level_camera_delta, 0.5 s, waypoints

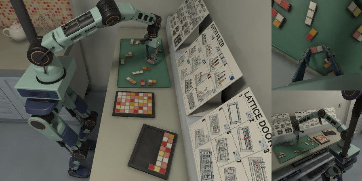R 110 784 1041, 0 100 0, -79 0 61, 49. Base. Camera 835, 1 73 69, 100 -1 0

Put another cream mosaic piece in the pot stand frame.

R493470301500541500494 B500500500
